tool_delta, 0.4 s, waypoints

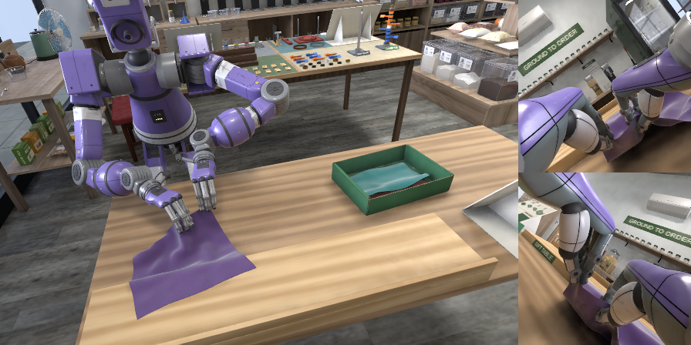R -242 599 637, 48 76 -44, 57 -65 -51, 0, tips 15 39 126, 21 50 125, 4 51 125, -13 47 121. L -199 576 680, 9 81 -58, -12 59 80, 0, tips 13 -40 125, 20 -49 125, 4 -48 126, -13 -47 122. Base. Camera 658, -4 57 82, 100 7 0

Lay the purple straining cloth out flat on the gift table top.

R490495494500498502502t500498499i500509501m500506500r500509501 L500500500t504479492i499512495m501506497r500500500 B500500500
